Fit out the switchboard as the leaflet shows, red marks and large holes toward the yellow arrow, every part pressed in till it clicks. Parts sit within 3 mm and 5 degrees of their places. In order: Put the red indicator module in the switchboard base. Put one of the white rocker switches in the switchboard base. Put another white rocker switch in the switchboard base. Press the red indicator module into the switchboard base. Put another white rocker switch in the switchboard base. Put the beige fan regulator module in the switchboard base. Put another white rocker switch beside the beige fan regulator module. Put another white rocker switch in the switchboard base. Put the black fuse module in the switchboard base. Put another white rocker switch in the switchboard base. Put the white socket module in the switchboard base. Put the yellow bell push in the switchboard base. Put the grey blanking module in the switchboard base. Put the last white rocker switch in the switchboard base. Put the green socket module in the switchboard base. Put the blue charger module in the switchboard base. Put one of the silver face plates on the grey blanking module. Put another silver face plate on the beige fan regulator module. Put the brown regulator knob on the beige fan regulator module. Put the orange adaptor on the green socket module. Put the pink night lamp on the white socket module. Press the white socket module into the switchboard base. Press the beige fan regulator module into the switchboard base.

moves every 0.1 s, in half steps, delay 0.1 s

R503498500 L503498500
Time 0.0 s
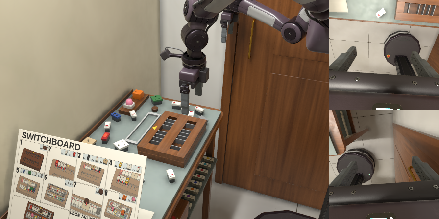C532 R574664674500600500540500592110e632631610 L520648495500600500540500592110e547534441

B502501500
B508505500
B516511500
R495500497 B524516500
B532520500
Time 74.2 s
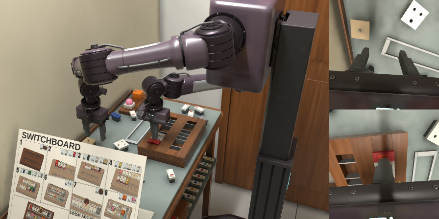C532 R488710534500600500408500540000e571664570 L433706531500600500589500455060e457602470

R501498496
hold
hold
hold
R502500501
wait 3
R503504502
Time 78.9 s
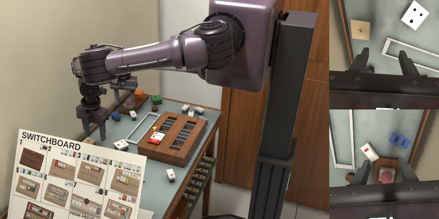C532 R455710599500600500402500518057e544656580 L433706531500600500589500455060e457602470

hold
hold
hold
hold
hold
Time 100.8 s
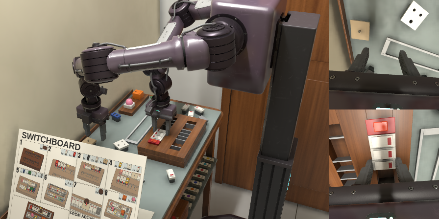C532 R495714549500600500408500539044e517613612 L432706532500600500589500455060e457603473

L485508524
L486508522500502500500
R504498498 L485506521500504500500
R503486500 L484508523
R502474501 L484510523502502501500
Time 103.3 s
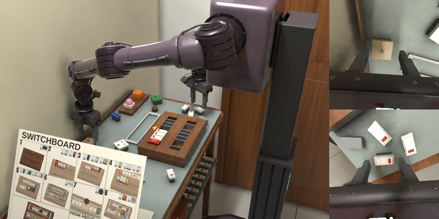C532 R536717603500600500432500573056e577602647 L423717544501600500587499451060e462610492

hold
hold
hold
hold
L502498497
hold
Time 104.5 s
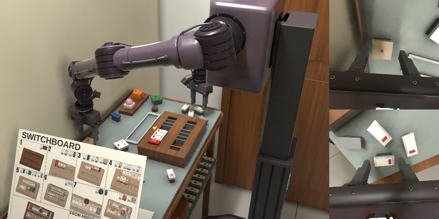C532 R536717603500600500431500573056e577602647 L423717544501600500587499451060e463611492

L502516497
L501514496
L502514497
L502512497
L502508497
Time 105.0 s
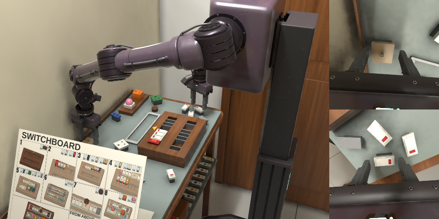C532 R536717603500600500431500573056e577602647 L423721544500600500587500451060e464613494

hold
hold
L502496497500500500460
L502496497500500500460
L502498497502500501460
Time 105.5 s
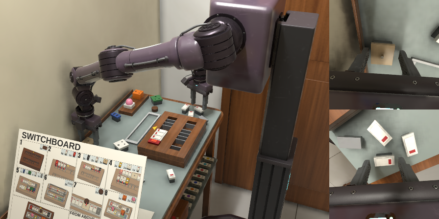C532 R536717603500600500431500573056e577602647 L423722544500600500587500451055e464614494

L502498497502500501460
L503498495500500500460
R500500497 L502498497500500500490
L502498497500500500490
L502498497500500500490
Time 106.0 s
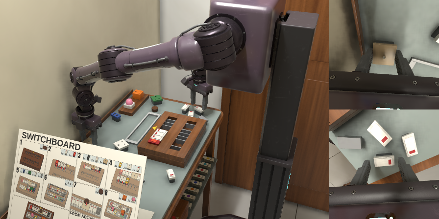C532 R536717602500600500431500573056e577602647 L423722544499600500587501451043e464613494

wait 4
R501498498
hold
L502498494
L503498492
hold
hold
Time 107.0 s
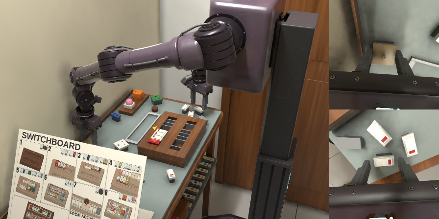C532 R536717603500600500431500573056e577602647 L423722544499600500587501451043e464613493

hold
L505482496
L509466494500498500500
L513460495
L524462497
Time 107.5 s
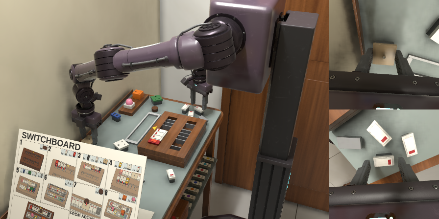C532 R536717603500600500431500573056e577602647 L425716543499600500588501452043e461610489

L548464505501498498500
L574466514501496498500e492480477
L587468516500496500500
L589468517500496500500
L588476518
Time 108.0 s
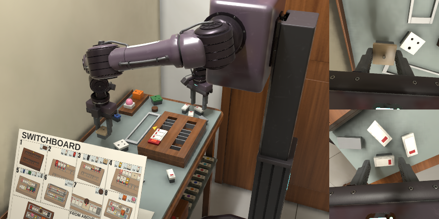C532 R536717602500600500431500573056e577601647 L444707547499600500589501454043e459605482

L587482523500496500500
L587490526
L586492527501496498500
L589494527e508508533
L592496526500496500500
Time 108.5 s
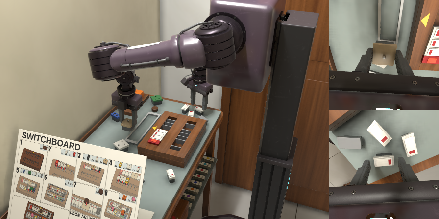C532 R536717603500600500431500573056e577602647 L467705554500600501590501457043e460607486

L589496524
L586494520498498499500e513494547
L589498507500498497500
L590502495e512506528
L573510491500498500500
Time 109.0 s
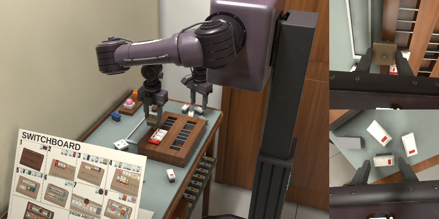C532 R536717603500600500431500573056e576601647 L492704558500600500591500459043e463608496

L549512493
L525508496
hold
hold
hold
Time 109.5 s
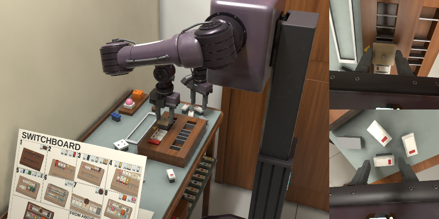C532 R536717603500600500431500573056e576602647 L498706558500600500592500460043e465610498

hold
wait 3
L498500499
hold
hold
L502498497
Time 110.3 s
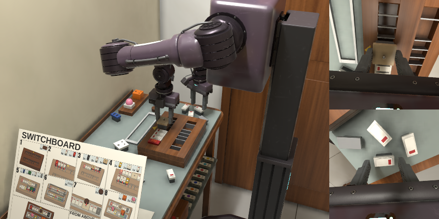C532 R536717603500600500431500573056e576602647 L498706558500600500592500460043e465610498

hold
L502498497
L505500496501500498500
L507506497
L504512498
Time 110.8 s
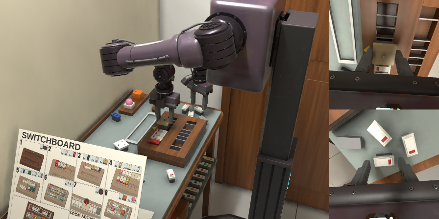C532 R536717603500600500431500573056e576602647 L498707558501600500592499460043e465611498

L501512498
hold
L502500497
hold
hold
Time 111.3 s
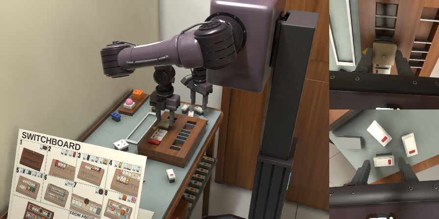C532 R536717603500600500431500573056e576602647 L499709558501600500592499460043e465612498

hold
L498500499500498500500
L498502499500498503500
L498504499
L500506497500500500500
L501506498
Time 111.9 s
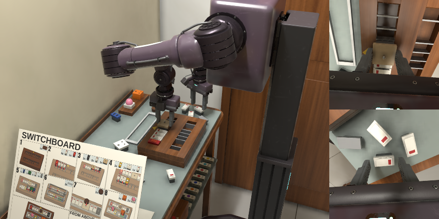C532 R536717603500600500431500573056e576602647 L498710558500600500592500461043e466613498

L502506497
hold
L501500498
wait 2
L502504497
L501508498
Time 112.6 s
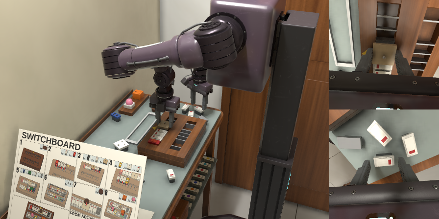C532 R536717603500600500431500573056e576602647 L498711558500600500592500461043e466613498

L501510498
L501508498
L501508498
L501508498
L501508498
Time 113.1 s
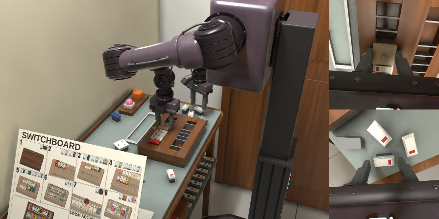C532 R536717603500600500431500573056e576602647 L498714558500600500592500461043e467615499

L501508498
L503510500
L503514500
L503518500
L503522500
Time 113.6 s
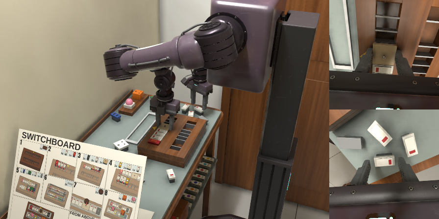C532 R536717602500600500431500573056e576601647 L498714558499600500592500461043e467615499

hold
hold
hold
L502518497
L502512497
L502506497
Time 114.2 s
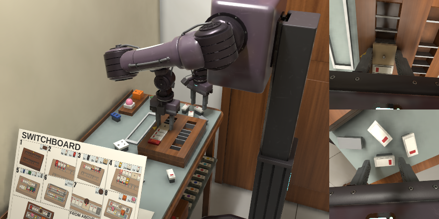C532 R536717602500600500431500573056e576602647 L498714558500600500592500461043e467615499

L502502497
L502496497
L502492497
L504490498
hold
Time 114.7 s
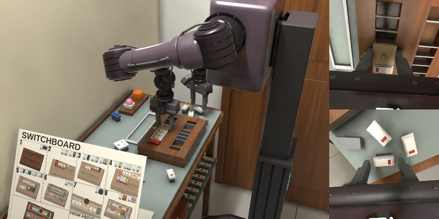C532 R536717603500600500431500573056e577602647 L498714558500600500592500461043e466615498

hold
hold
hold
L501494498
L501486498
L501482498
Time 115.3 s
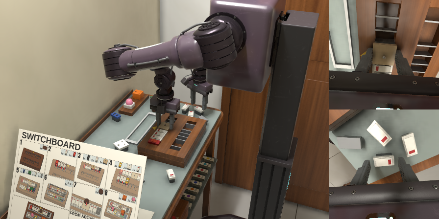C532 R536717603500600500431500573056e576601647 L498712558500600500592500461043e466614498

L500484497
L500484497
L500486497
L500490497
hold
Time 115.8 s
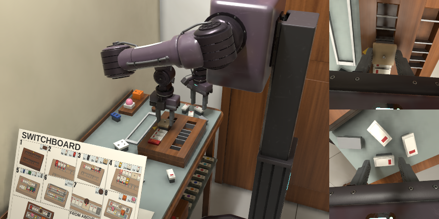C532 R536717603500600500431500573056e576602647 L498708558500600500592500461043e465612498

hold
hold
L502502497
L502504497
L501504498500502500500e501496506
L501504498
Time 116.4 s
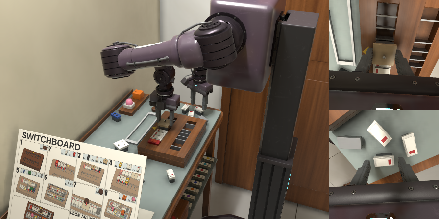C532 R536717603500600500431500573056e576602647 L498709558500600500592500461043e466612498

L501504498
L501506498
L501506498
L501506498
hold
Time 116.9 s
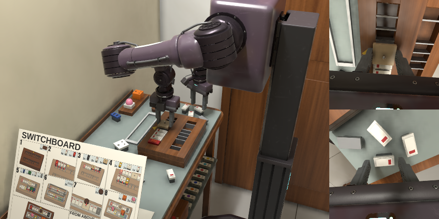C532 R536717603500600500431500573056e576602647 L498711558500600500592500460043e466613499

hold
hold
L503504500
L503508500
L501510498
L501512498503500500500
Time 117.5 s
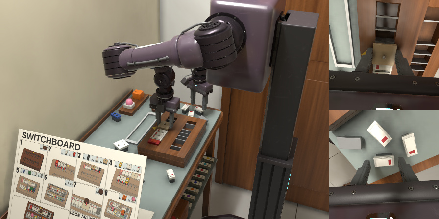C532 R536717602500600500431500573056e576602647 L498712558500600500592500460043e466614499

L501510498
L502508497
L501508498
L501510498
L501512498
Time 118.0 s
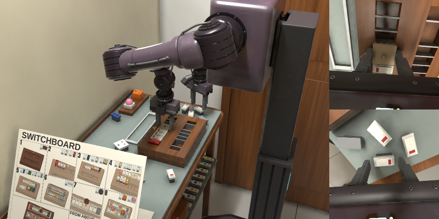C532 R536717602500600500431500573056e576601647 L498714558500600500592500460043e467615499

L501516498
L501520498
L502522497
L502524497
hold
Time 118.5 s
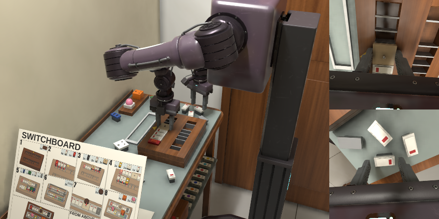C532 R536717602500600500431500573056e576602647 L498714558500600500592500460043e467615499

hold
L502518497
L502512497
L502508497
L504502498
L504496498
L505492496
